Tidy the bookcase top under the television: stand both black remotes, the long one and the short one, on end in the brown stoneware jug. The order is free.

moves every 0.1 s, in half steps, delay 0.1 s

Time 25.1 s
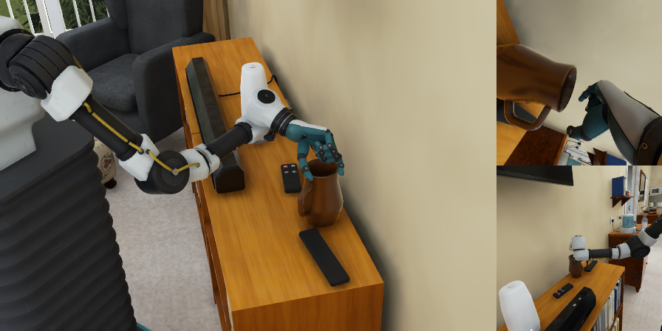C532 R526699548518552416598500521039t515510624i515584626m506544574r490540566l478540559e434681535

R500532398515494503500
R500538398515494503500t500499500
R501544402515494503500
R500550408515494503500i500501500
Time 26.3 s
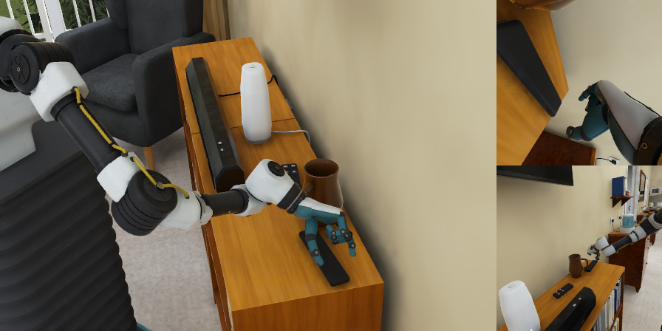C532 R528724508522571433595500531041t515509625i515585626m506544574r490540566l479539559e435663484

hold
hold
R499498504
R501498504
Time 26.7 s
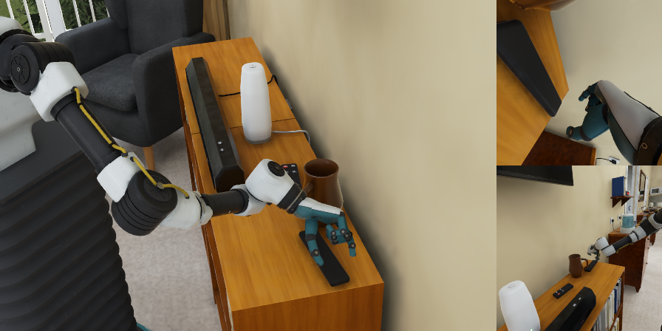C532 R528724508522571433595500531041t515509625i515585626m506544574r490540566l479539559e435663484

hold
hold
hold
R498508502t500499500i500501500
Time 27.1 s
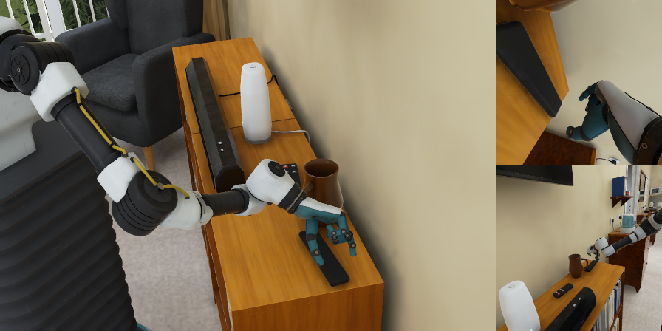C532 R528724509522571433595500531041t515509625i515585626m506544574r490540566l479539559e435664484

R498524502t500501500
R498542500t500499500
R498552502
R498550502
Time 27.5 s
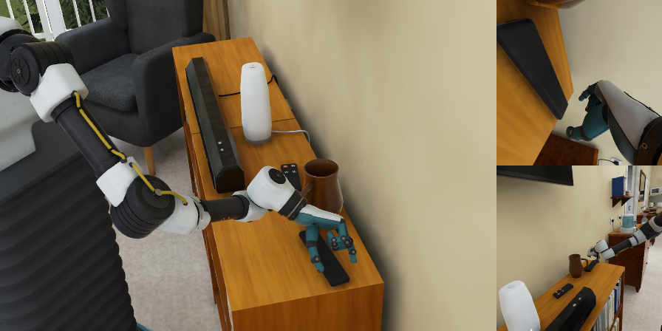C532 R528732509522571433595500531042t515508625i515586626m506544574r490540566l479539559e432670490

R498540502
R498526500
R498514500t500504500i500497500
R498504500
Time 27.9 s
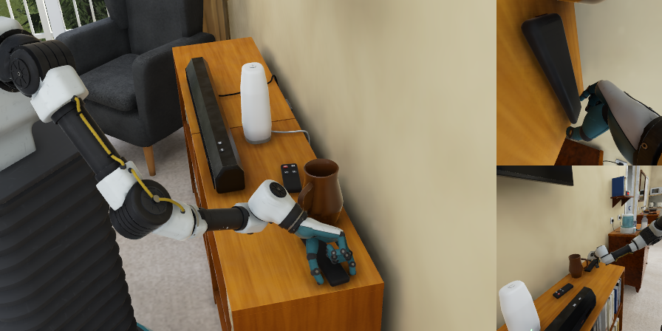C532 R528738509522571433595500531041t515508625i515586626m506544574r490540566l479539559e430675494

R498500500
Rt500504500i500496500
hold
Rt500503500i500496500
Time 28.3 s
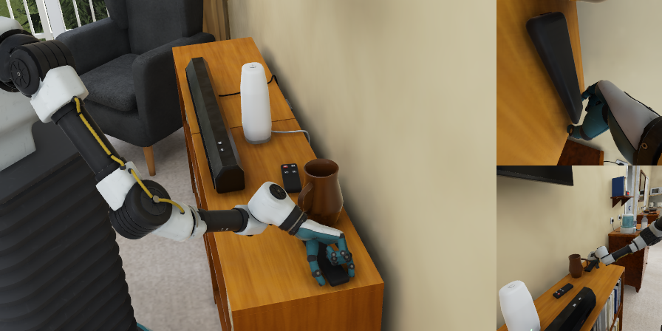C532 R528739509522571433595500531034t515513625i515581626m506544574r490540566l479539559e430675495

Rt500503500i500495500
Rt500503500i500494500
Rt500504500i500494500
Rt500504500i500498500
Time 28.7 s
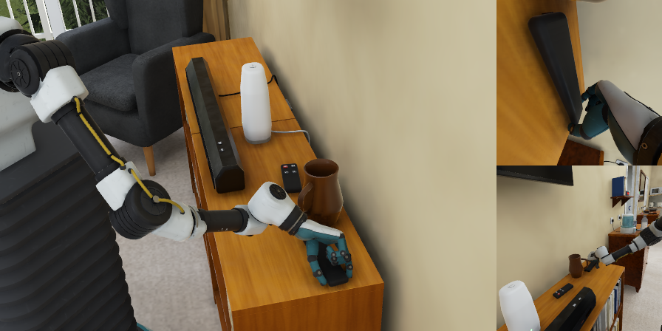C532 R528739509522571433595500531029t515515625i515576626m507544574r490540566l479539559e430675494

Ri501495499m500500499
Rt501509499i501490498m500500497r500500497l500501498
R498490502498500498500t501511498i502487497l501500497
R498480502491502498500t501510498i501490498m500500497r500500497
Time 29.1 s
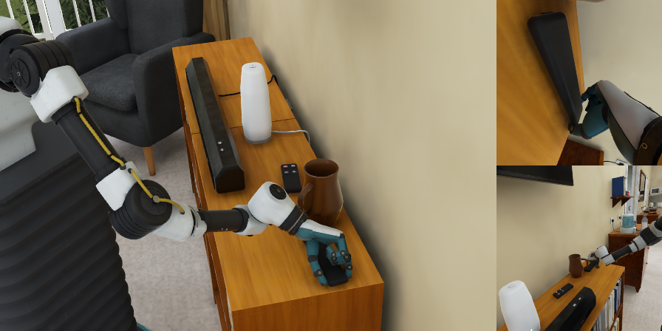C532 R528739509522570432595500531028t515516625i515575625m507544572r490540564l479539558e430675494

R499462504483502495500m500500497r500500497l501501498
R497440507474500491500t500509499m500500497r500500497l501500498
R497426507467500488500t500508499i500492499m500500497l500500498
R497420505463500487500m500500497r500500497l500500498
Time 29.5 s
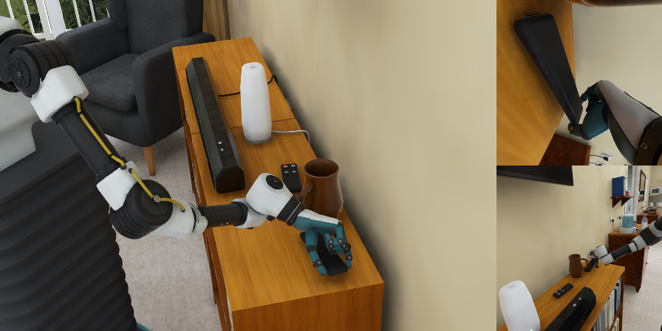C532 R528730509525560424595500531028t515516624i515574625m507544569r490540561l479540555e430675495

R499420504461500488500m500500497l500501498
R497420505461500488500t500507499m500500497r500501498
R497420505461500489500i501493499m500501498l500501499
R498420502463500489500
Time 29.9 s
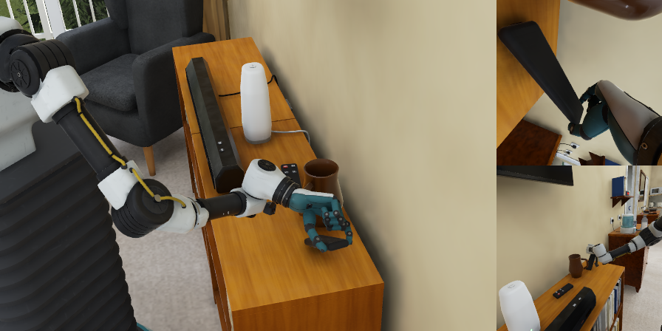C532 R528714509529535411595500531028t515516624i514575625m507544565r490540559l479540553e430675496

R498414502465500489500r500501499
R499406504474500491500
R498398509482500493500r500502499
R498388513489496496500
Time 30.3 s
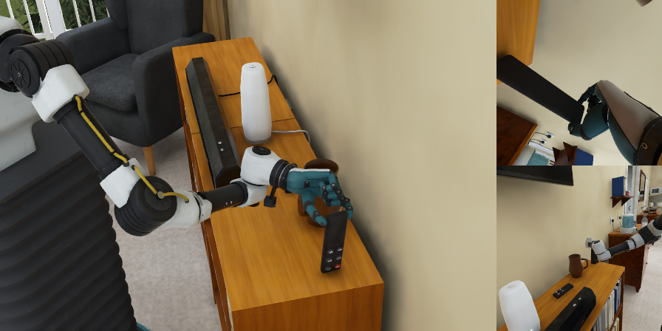C532 R528695510531514406595500531029t515516624i515575625m507545565r490541558l479541553e432673495

R496388521493492497500
R494388532496488499500
R493396546496486499500
R494404562493484497500
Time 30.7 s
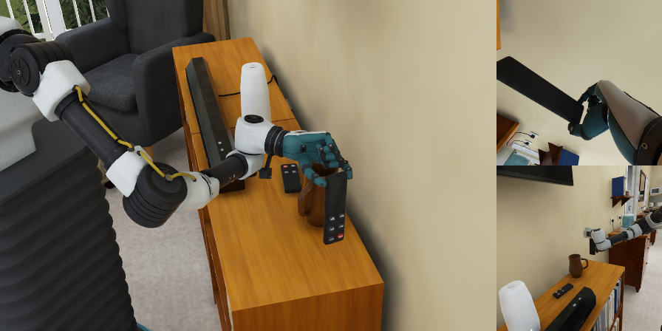C532 R528673514537510408593500538029t515516624i515575625m507545565r490543558l479541553e440661487

R493418577493482497500
R494434589495480497500
R493450597495482497500
R493464606495482497500
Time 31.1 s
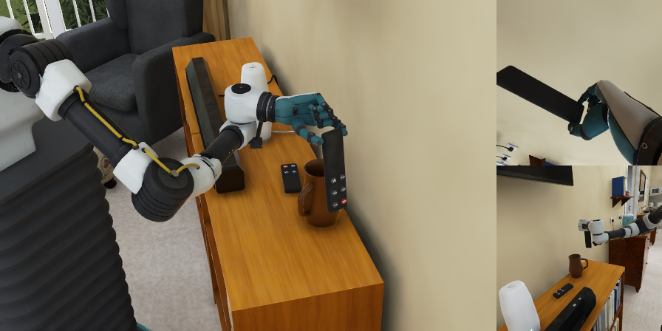C532 R527658530549506413587500549029t515516624i515575625m507545565r490543558l479541553e443662492

R494476609495482497500
R493486606495482497500
R495492595495484497500
R493496579497488496500
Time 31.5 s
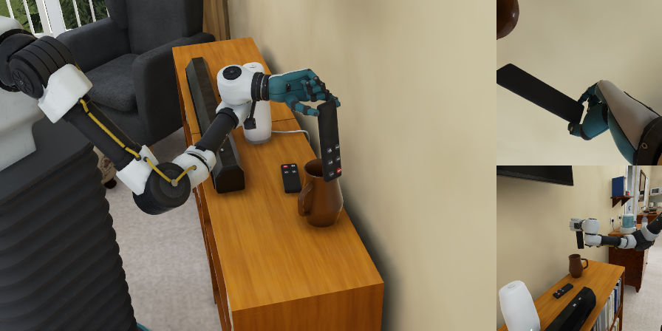C532 R526654552559503419581500559029t515516624i515575625m507545565r490543558l479541553e437677515

R494498562498490498500
R496500550498492498500
R497498535500494498500
R497498523500496498500
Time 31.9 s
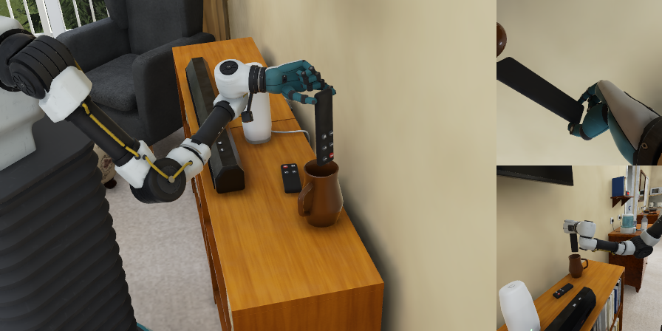C532 R526655564563500423577500563029t515516624i515575625m507545565r490543558l479541553e433682529

R496496513
R497496505500498500500
hold
hold
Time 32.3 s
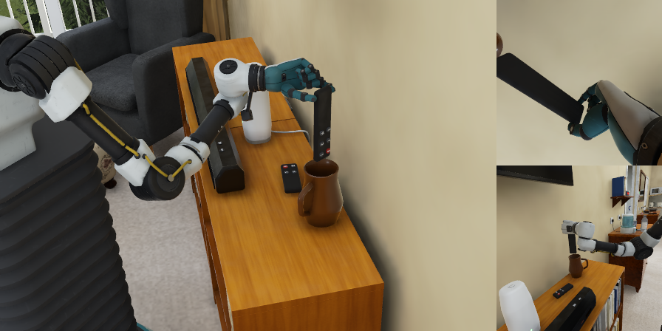C532 R526655567565500424576500565029t515516624i515575625m507545565r490543558l479541553e432683532

hold
hold
R495496497
hold
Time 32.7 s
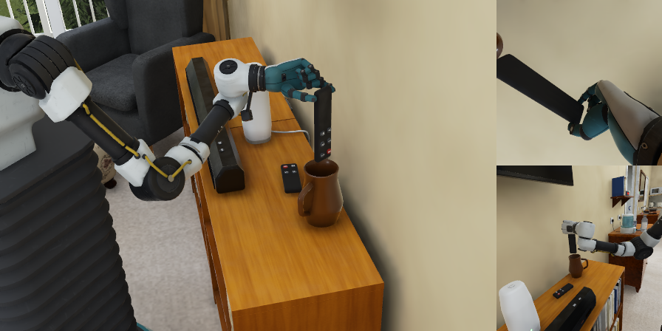C532 R526655567565500424576500565029t515516624i515575625m507545565r490543558l479541553e432683532

hold
R496494499
hold
hold
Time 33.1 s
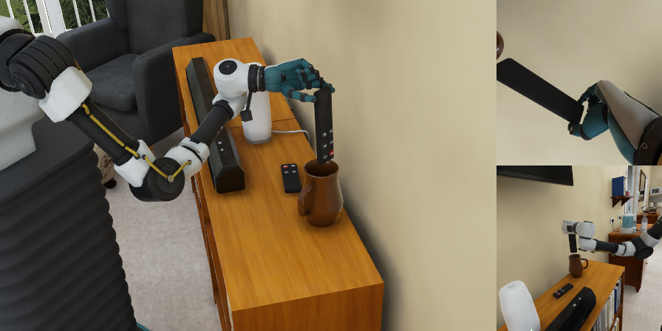C532 R526655566565500424576500565029t515516624i515575625m507545565r490543558l479541553e432683531

hold
R496498501
R496500501
R495502503498500500500
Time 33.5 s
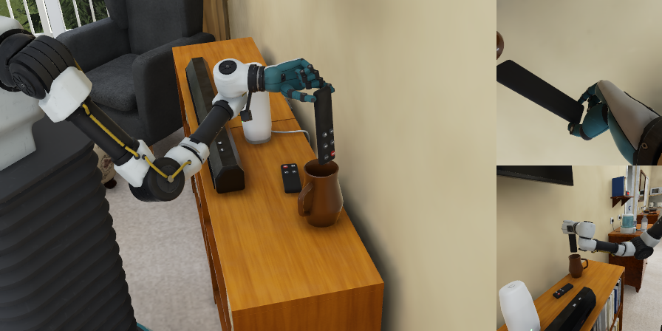C532 R525655566565500424576500565029t515516624i515575625m507545565r490543558l479541553e432683531

R495502503
R495502503
R494504501
R494508501
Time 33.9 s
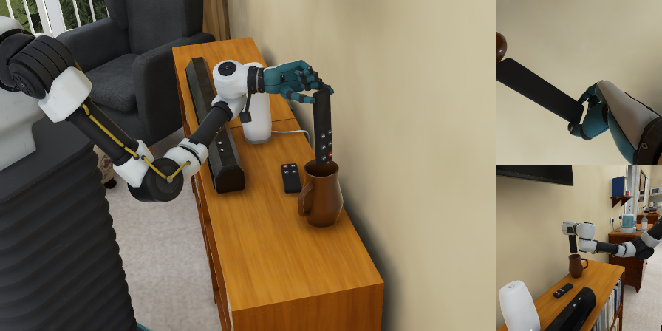C532 R525656567565500424576501565029t515516624i515575625m507545565r490543558l479541553e431683532

R494518501
R496528501
R498544498500500502500
R499556496
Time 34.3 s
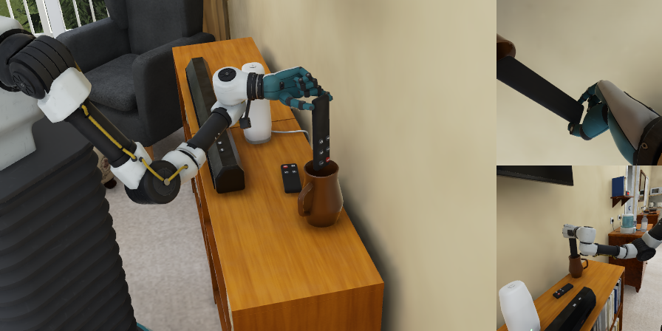C532 R525661567565500424576501565029t515516624i515575625m507545565r490543558l479541553e429684531

R501570494
R503578493
R503582493
R503580493498500498500
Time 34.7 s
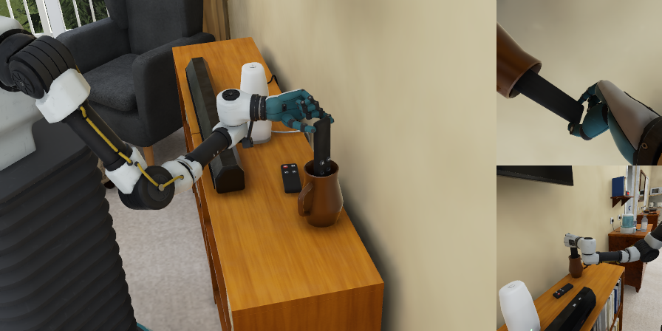C532 R526679566565500424576501565029t515516624i515575625m507545565r490543558l479541553e425687529

R501574494
R501566496498498498500
R500548498
R498534498
